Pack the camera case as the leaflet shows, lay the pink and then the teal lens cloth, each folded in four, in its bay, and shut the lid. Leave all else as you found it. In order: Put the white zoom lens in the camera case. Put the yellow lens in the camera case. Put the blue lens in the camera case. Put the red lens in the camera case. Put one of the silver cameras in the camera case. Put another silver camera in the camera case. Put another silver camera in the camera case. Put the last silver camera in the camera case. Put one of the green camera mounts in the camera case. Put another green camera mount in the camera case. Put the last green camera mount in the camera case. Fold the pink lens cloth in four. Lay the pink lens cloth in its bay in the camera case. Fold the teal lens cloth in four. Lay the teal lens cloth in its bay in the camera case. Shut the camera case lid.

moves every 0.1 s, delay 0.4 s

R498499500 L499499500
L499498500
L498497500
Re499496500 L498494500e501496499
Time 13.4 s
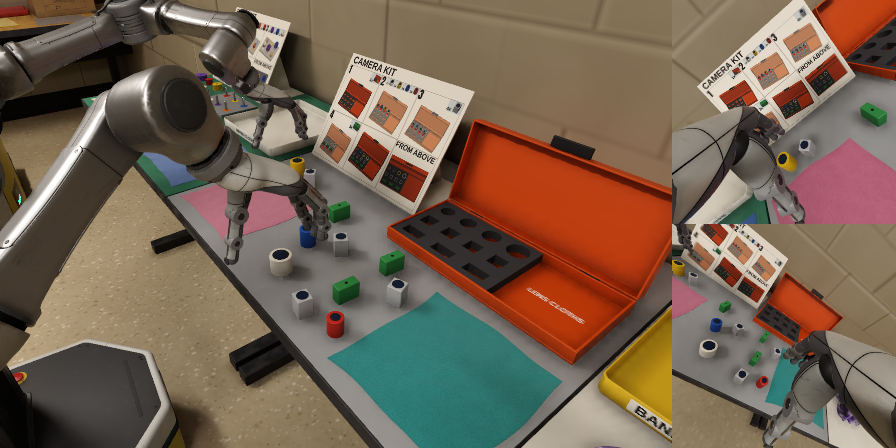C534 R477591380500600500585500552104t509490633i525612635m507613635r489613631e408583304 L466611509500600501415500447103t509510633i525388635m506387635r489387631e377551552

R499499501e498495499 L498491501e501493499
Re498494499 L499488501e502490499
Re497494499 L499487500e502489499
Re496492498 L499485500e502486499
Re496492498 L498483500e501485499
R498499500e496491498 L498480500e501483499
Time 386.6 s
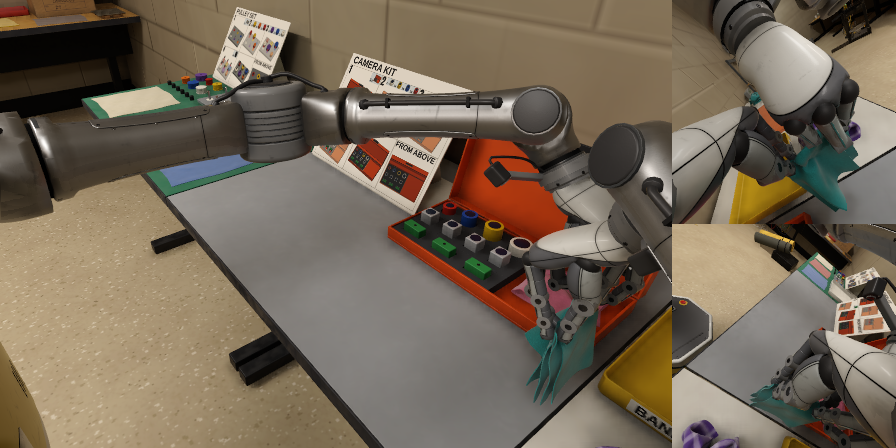C534 R562600347510599486442517579000t517539635i527553635m506554635r489547560e555564254 L580600360511598486441517579000t517461635i527447636m506446635r489453560e476558402

Rt506543477 Lt506456477
Rt506543477 Lt506456477
Rt506543477 Lt506456477
Rt506543477 Lt506456477
Rt506543477 Lt506456477
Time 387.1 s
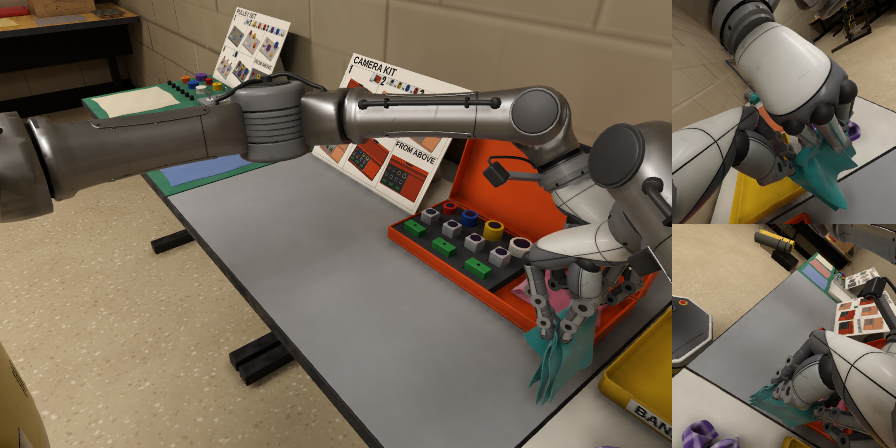C534 R562600347510599486442517579000t517539635i527553635m506553635r489547560e555564254 L580600360511598487441517579000t517461635i527447636m506446635r489453560e476558402

Rt506543477 Lt506456477
Rt506543477 Lt506456477
Rt506543477 Lt506456477 B504500500
Rt506543477 Lt506456477 B511500500
Rt506543477 Lt506456477 B521499500
Rt506543477 Lt506456477 B529499500
Rt506543477 Lt506456477 B536499500
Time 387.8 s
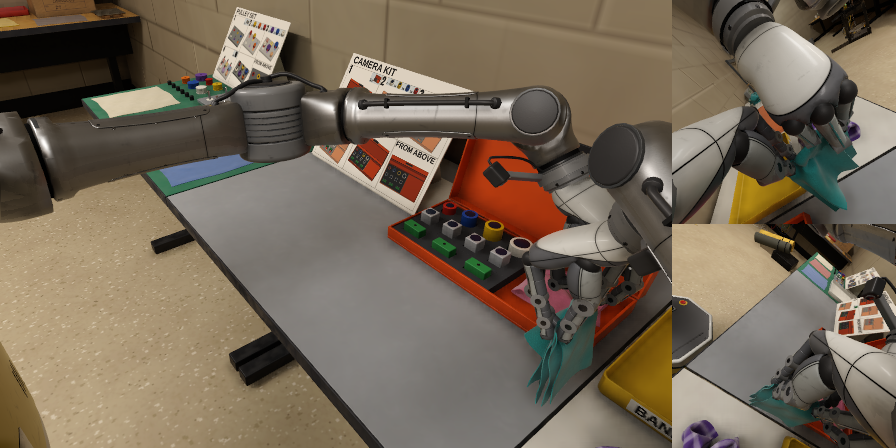C534 R562600347510599486442517579000t517539635i527553635m506553635r489547560e555564254 L580600360511598486441517579000t517461635i527447636m506446635r489453560e476558402

Rt506543477 Lt506456477 B542499500
Rt506543477 Lt506456477 B546499501
Rt506543477 Lt506456477 B547499501
Rt506543477 Lt506456477 B547499500
Rt506543477 Lt506456477 B545499500
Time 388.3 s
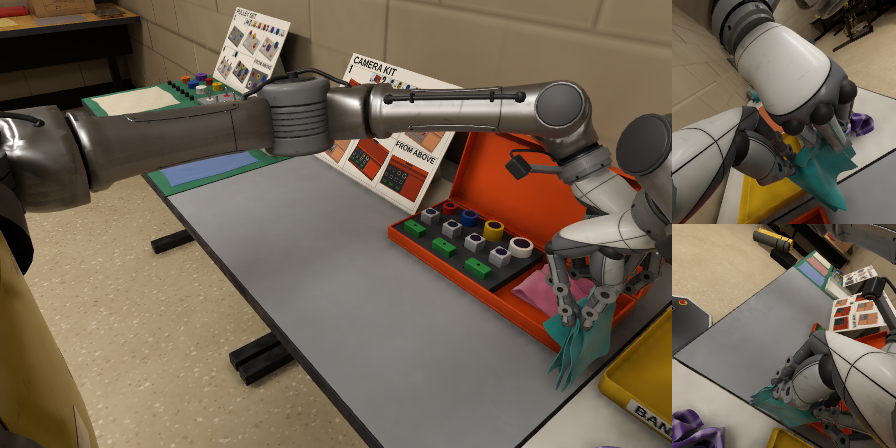C534 R572600353510599486442517579000t517539635i527553635m506553635r489547560e565564260 L590600366511598486441517579000t517461635i527447636m506446635r489453560e486558408

Rt506543477 Lt506456477 B541499500
Rt506543477 L497498500t506456477 B536499500
Rt506543477 Lt506456477 B529500500
Rt506543477 Lt506456477 B520500501
Rt506543477 Lt506456477 B511500501
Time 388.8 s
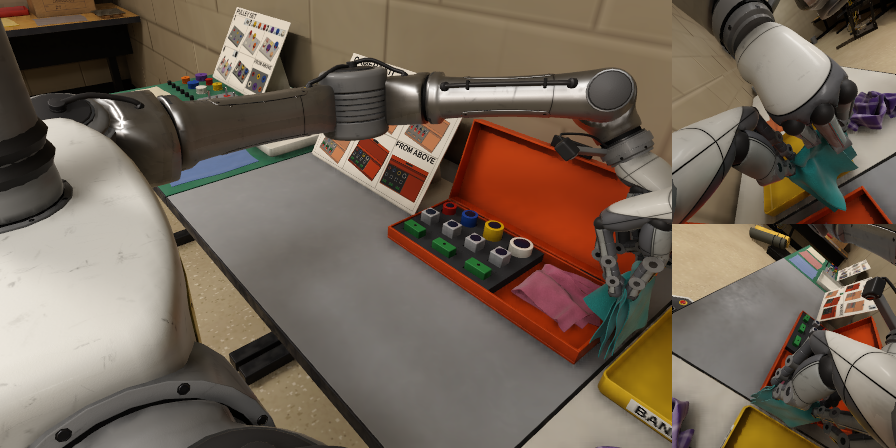C534 R593600366510599486441517579000t517539635i527553635m506553635r489547560e585564273 L610600379511598486441517579000t517461635i527447636m506446635r489453560e506558421

Rt506543477 Lt506456477
Rt506543477 Lt506456477
Rt506543477 Lt506456477
Rt506543477 Lt506456477
Rt506543477 Lt506456477
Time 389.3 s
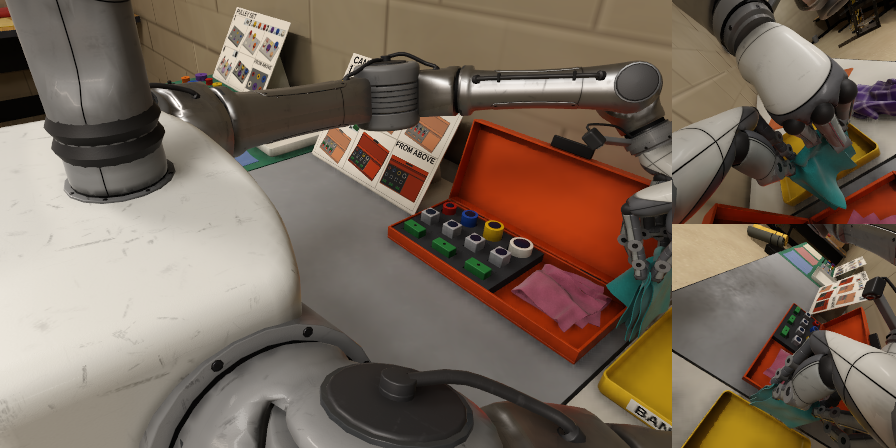C534 R604600373510599486441517579000t517539635i527553635m506553635r489547560e597564280 L622600386511598486441517578000t517461635i527447636m506446635r489453560e517558428

Rt506543477 Lt506456477
Rt506543477 Lt506456477
Rt506543477 Lt506456477
Rt506543477 Lt506456477
R499499500t506543477 Lt506456477
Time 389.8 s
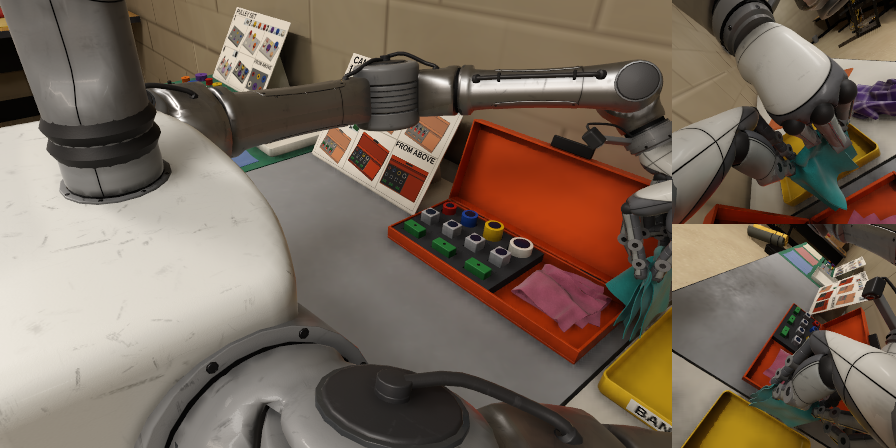C534 R604600373510599486441517579000t517539635i527553635m506553635r489547560e597564280 L621600386511598486441517579000t517461635i527447636m506446635r489453560e517558428

Rt506543477 L498499500t506456477
Rt506543477 Lt506456477
Rt506543477 Lt506456477
Rt506543477 Lt506456477
Rt506543477 Lt506456477
Rt506543477 Lt506456477
Rt506543477 Lt506456477
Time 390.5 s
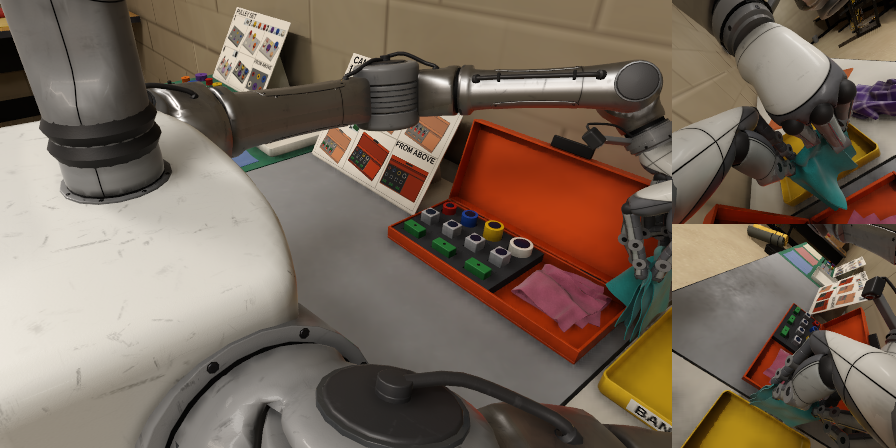C534 R604600373510599486441517579000t517539635i527553635m506553635r489547560e597564280 L621600386511598487441517579000t517461635i527447636m506446635r489453560e517558428

Rt506543477 Lt506456477
Rt506543477 Lt506456477
Rt506543477 Lt506456477
Rt506543477 Lt506456477
Rt506543477 Lt506456477
Rt506543477 Lt506456477
Rt506543477 Lt506456477
Rt506543477 Lt506456477
Rt506543477 Lt506456477
Rt506543477 Lt506456477
Rt506543477 Lt506456477
Rt506543477 Lt506456477
Rt506543477 Lt506456477
Rt506543477 Lt506456477
Rt506543477 Lt506456477
Rt506543477 Lt506456477
Rt506543477 Lt506456477
Rt506543477 Lt506456477
Rt506543477 Lt506456477
Rt506543477 Lt506456477
Rt506543477 Lt506456477
Rt506543477 Lt506456477
Rt506543477 Lt506456477
R498500500t506543477 L498500500498500499500t506456477
R498502501t506543477 L498502501496500497500t506456477
R498504501t506543477 L498504502494500495500t506456477
R498505501t506543477 L498505503492500494500t506456477
R498505501t506543477 L497506503491500493500t506456477
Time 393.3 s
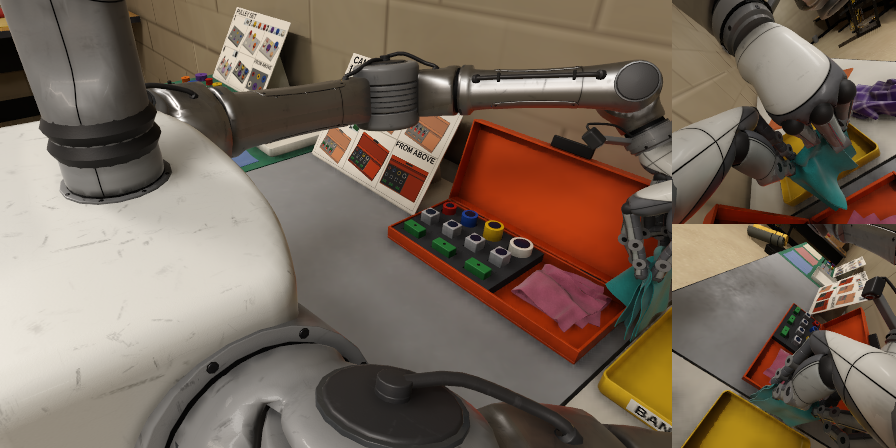C534 R604600373510599486441517579000t517539635i527553635m506553635r489547560e597564280 L621600386511598487441517579000t517461635i527447636m506446635r489453560e517558428

R499505501t506543477 L498506502490500493500t506456477
R499506502t506543477 L497506502490500493500t506456477
R499506502t506543477 L497507502490500493500t506456477
R498506501t506543477 L497507502490500492500t506456477
R498505500t506543477 L497506501491500493500t506456477
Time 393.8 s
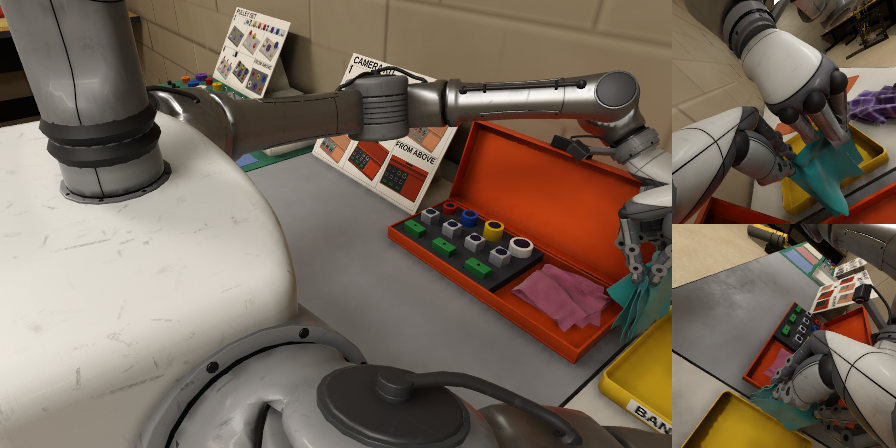C534 R604602373510599486441517579000t517539635i527553635m506553635r489547560e597565280 L621602387519595476443531576000t517461635i527447636m506446635r489453560e514565432

R498504500t506543477 L498505501492500494500t506456477
R498503501t506543477 L498504501493501495500t506456477
R498502501t506543477 L498503500495500497500t506456477
Rt506543477 L498501500t506456477
Rt506543477 Lt506456477
